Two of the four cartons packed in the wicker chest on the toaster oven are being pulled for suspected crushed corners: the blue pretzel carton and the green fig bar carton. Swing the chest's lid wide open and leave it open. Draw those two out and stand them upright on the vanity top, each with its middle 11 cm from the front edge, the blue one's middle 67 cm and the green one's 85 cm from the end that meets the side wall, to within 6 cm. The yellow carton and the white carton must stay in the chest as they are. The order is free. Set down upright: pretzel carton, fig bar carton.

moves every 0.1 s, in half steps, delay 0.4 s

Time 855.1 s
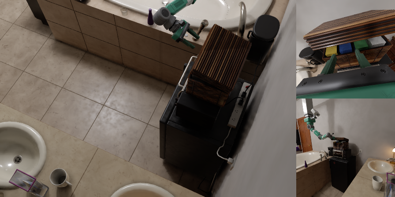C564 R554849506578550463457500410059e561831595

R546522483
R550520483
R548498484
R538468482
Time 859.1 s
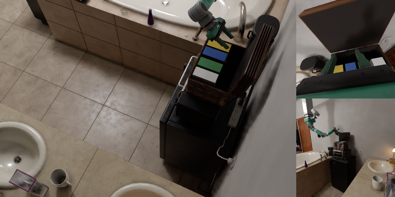C564 R588831490572560465456500410059e578823587

R467544515501500497500
R480526509
R490514506
hold
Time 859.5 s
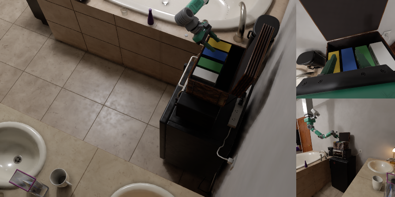C564 R576845496573558464457500410059e572830592

R497502499
hold
hold
hold
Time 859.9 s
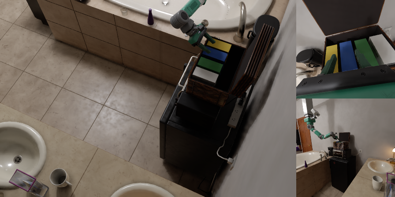C564 R573849498574557465457500410059e571831593

R513512495
R523524489
R529532486
R522532487
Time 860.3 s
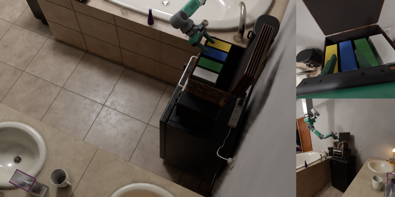C564 R573849498574557465457500410059e571831593

R518532492
R513532495
R507530496
R505526497
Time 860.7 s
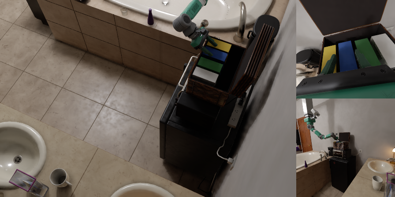C564 R578855495574557465457501410059e572831593

R502516499
hold
R500500500
R500500500498502501484
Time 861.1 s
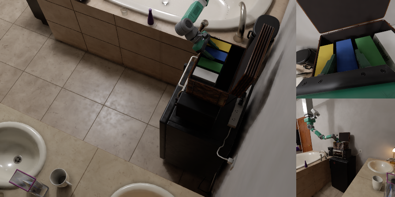C564 R580861494574557465457500410059e572831593

hold
R500500500500500500500
hold
hold
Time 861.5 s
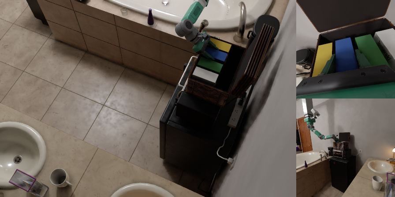C564 R580861494574557465457500410054e572832594

hold
R500484500
R500466500
R501442497
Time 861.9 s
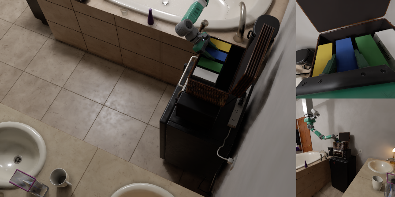C564 R580861494574557464457500410053e572832594

R500426500
R500406500
R500392500
R501386497
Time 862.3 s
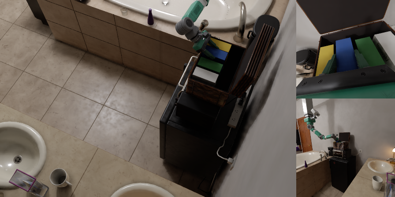C564 R580855494574558465456500410053e573831593

R501386497
R502392499
R500402500
R500428500
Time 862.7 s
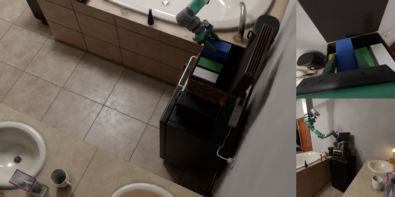C564 R580835494573558464456500410053e574826589

R499450498
R500476500
hold
hold
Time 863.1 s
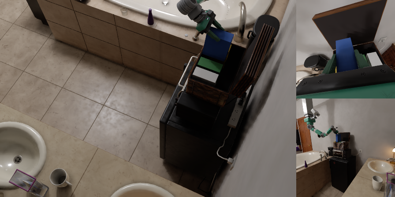C564 R580816494573558465457500410053e574819584

hold
hold
B503500499
R500498500 B509500496
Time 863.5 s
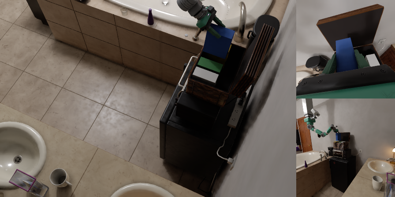C564 R580813494574558465457500410053e574817583

B516500493
B523500490
B530500487
B536500484
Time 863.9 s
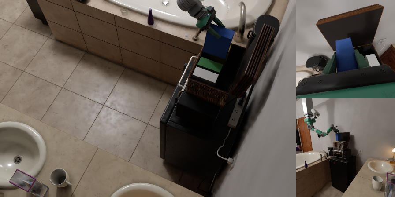C564 R579813493574558464456500410053e573817582

B542501482
B547502480
B553503477
B556504475
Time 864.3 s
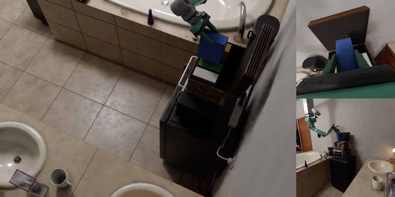C564 R567813482572558461453500412053e565817571

B560505474
B565506472
R499498498 B568508471
B570510470
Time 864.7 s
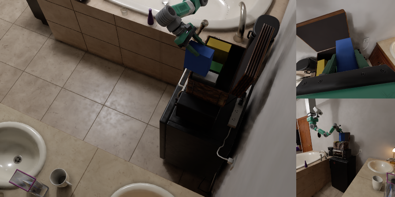C564 R547813463570558457447500415053e551817552

B571512469
B574514468
B574515468
B572517469
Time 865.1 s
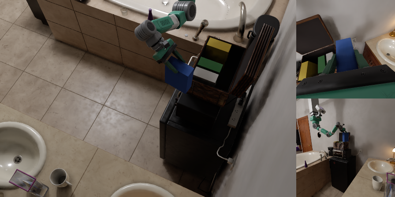C564 R521813439566558451440500420053e532817528

B571519469
B569520469
B567521469
B564522471
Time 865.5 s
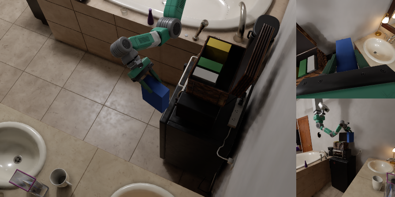C564 R492813414561558445433500426053e511817501

B559521473
B556521475
B551521476
B546520478
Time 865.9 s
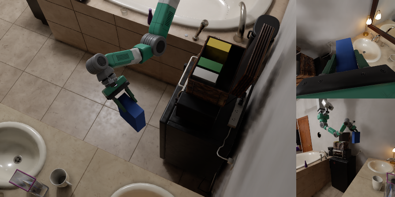C564 R465813391556558440427500432053e492817476

B540518480
B534516484
B529515486
B524512488
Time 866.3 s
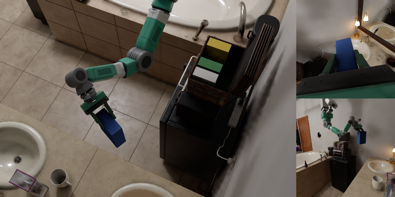C564 R443813374551558436422500438053e476817457

B518509491
B511506495
B505503498
hold
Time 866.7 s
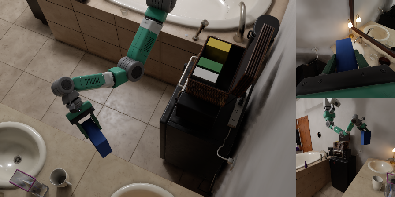C564 R431813365548557434419500441053e467817446

hold
R497516499500504500500
R496538500500510500500
R491566501500520500500
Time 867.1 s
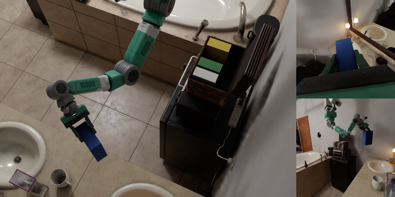C564 R428813362548558434419500442053e465817443

R488586500500526500500
R485604502500530500500
R485608502499530498500
R483612503499532498500
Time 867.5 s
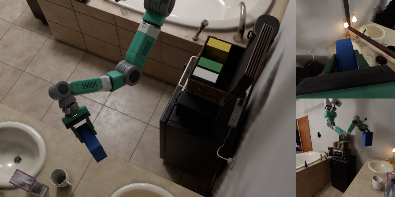C564 R427820362543558430415500448053e468822445

R483614503500534500500
R484612505500534500500
R486610504500532500500
R483612503502532499500
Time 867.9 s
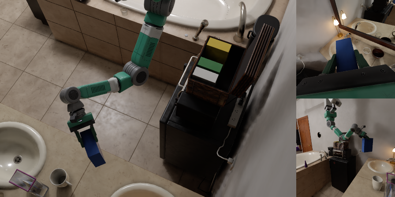C564 R424841362528557423406500466053e476835453

R483610503502532499500
R484612505500532500500
R485612506500530500500
R489612504500526500500
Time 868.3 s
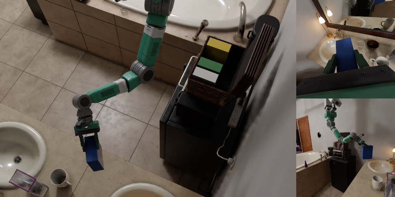C564 R420864363509557418401500489053e484845462

R489612504500522500500
R493610504500516500500
R495606503502512499500
R498586501502508499500
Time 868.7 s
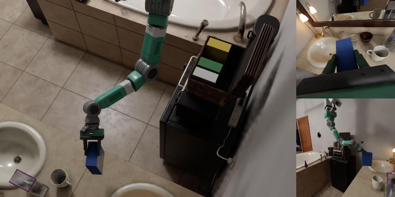C564 R417887364493557418400500509053e488849467

R500564500
R500544500
R498530501
R500522500
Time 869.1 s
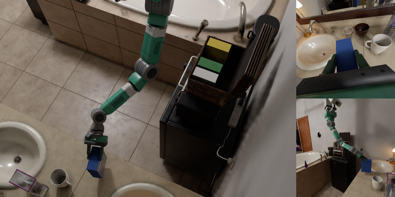C564 R416908364485557419402500518053e486848467

R500518500
R500512500
hold
hold
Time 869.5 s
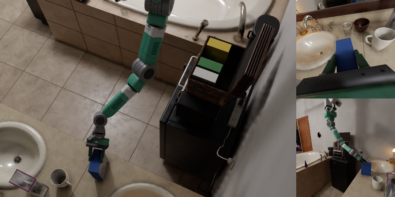C564 R416916364485557419402500518053e483847465

R501504502500500500523
R501502502
R502484508
R504462514500500500483
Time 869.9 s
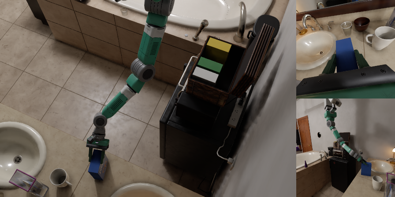C564 R416916364485557419402500518053e482846465

R510444524500496500500
R514428529500492500500
R528418539503482501500
R542412545503474501500
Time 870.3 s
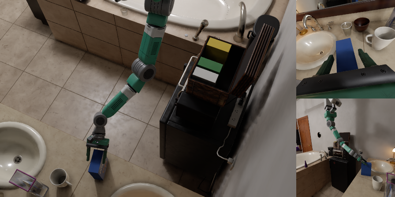C564 R416913366485557420402500518071e485848467

R551408549503466501500
R556406548503462501500
R557404550503458501500
R560406551504458500500
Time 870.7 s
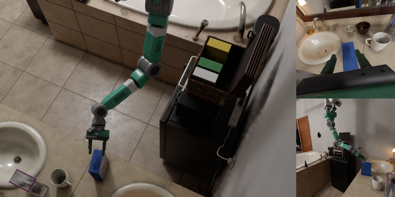C564 R422897373493559419400499508059e491854477

R560406551504458500500
R559406554504458500500
R557406555503458498500
R557406555503458498500
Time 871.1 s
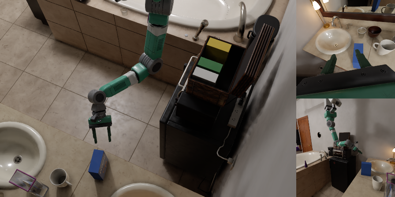C564 R433878383513561422402498482059e492856482

R555408551504460500500
R549416548504464500500
R537434536503472501500e465492500
R526456524502480499500e455498522
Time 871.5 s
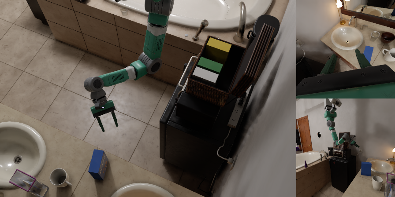C564 R445859394534563430410499456059e491856481

R514482515502488499500e466500522
R506494506501494497500
hold
hold
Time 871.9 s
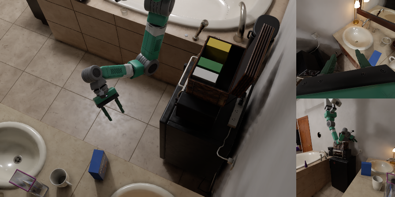C564 R453846402546564439420499440059e485854481

hold
B499499501
B493496505
B485492510
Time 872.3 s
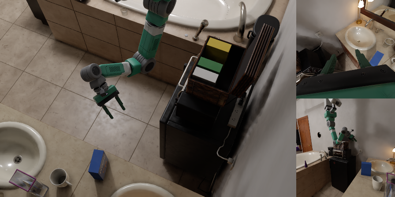C564 R453845403548564440422500438059e483854482

R503500501 B476487516
B469484520
B461480526
B454478530
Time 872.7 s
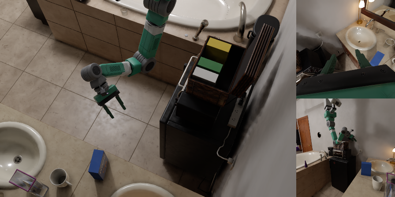C564 R456845405549564441423500436059e485854485

B447476533
B442475536
B439475538
B436476540
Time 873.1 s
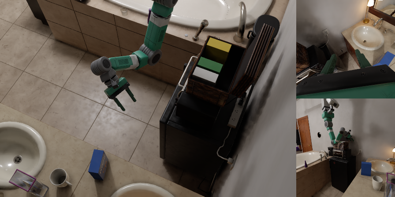C564 R471845417553564445428500431059e494854499

B433477541
B432479541
B433482540
B435485539
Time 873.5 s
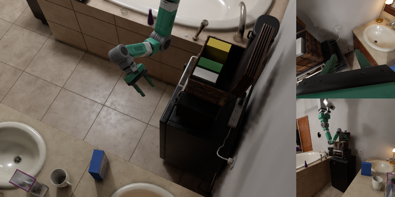C564 R496845438559564451436500423059e510854522

B439487537
B443489534
B449492530
B456495526
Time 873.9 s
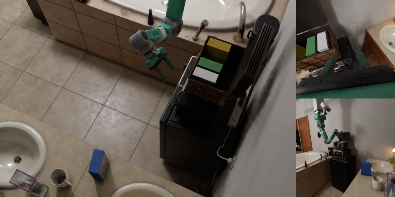C564 R523845462564564458445500416059e526854547

B463496522
B472497517
B481499511
B490500505
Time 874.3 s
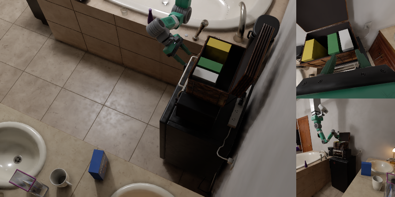C564 R544845482568564464453500412059e539854566

hold
hold
hold
hold
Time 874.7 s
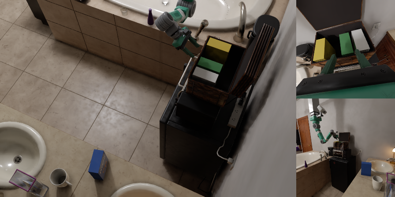C564 R552845490569564467456500410059e544854574

R502502499
R514506492
R529512486
R546520476
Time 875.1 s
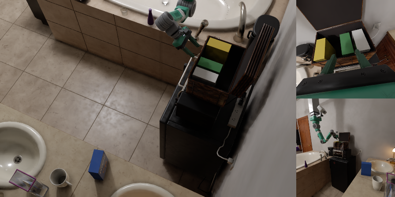C564 R551845490569564467456500410059e544854574

R555526471
R551524473
R535516480
R519510489
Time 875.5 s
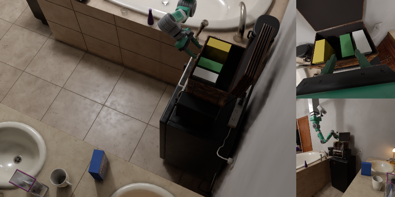C564 R557847487569564467457500410059e546854574

R510504494
hold
hold
R500500500
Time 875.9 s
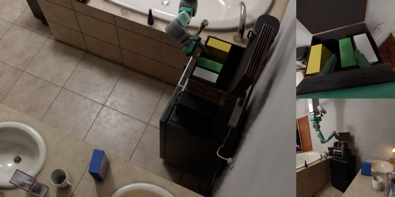C564 R565851482569564467457500410059e548855574

hold
hold
R511508496
R523518489
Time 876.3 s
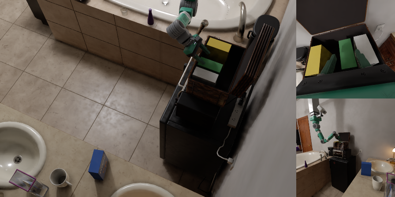C564 R565851482569564467456500410059e548855574

R527524487
R522526490
R513528495
R509530495
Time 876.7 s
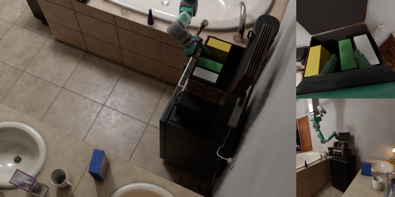C564 R567853481569564467456500410059e548855575

R505528497
R505524497
hold
R502506499
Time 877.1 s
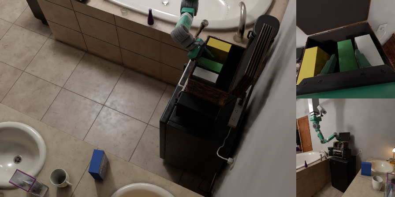C564 R571859479569564467457500410059e549855576

hold
R500500500500500500484
hold
hold
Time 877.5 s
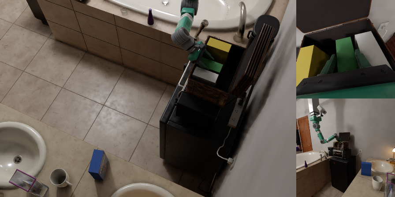C564 R571862479569564467456500410059e549856577

hold
hold
hold
hold
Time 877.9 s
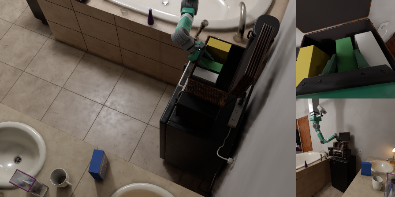C564 R571862479569564467456500410053e549856577

hold
hold
hold
R500482500
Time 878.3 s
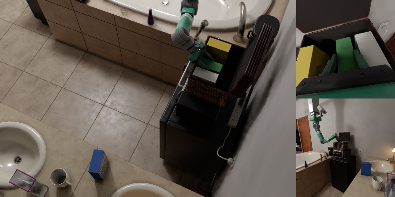C564 R571862479569564467456500410053e549856577

R500464500
R501442497
R499426498
R499408498
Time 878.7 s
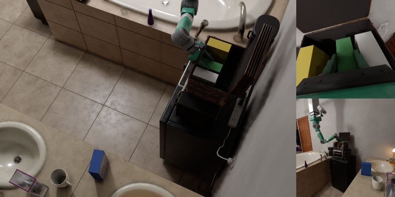C564 R571861479569564467456500410053e549856577

R500394500
R502386499
R502386499
R501394497e485462442
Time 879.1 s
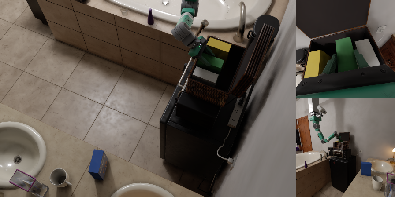C564 R571847479569564467456500410053e549853571

R500402500e464462449
R497426499e460470463
R499452498e470480476
R500476500e484490488
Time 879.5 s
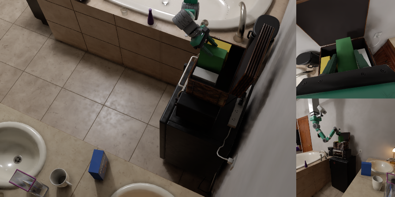C564 R572824479569564467456500410053e548846559

hold
hold
hold
B502500498
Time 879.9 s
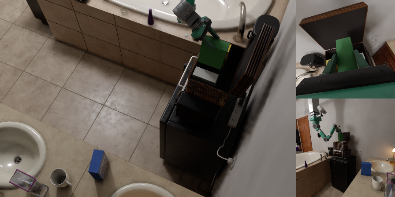C564 R571813479569564467456500410053e542842553

B507500493
B514501486
B521502478
B528502471
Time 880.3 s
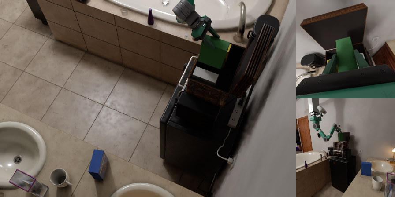C564 R571813479569564467456500410053e541842553

B535503464
B542505458
B549507451
B554509446
